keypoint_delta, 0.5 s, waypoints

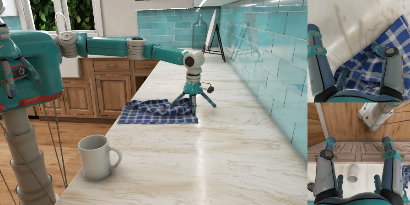R -403 168 601, 0 100 0, 81 0 58, 126, tips 0 -73 123, 72 0 123, 0 72 123, -72 0 123. L 157 386 915, 0 100 0, -3 0 -100, 80, tips 0 46 123, 96 0 108, 0 -47 123, -97 0 108. Camera 401, -1 36 93, 100 3 0

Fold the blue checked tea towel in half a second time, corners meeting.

R500500500 L502503508498499530501500469t500488499i495500504m500517498r506500505
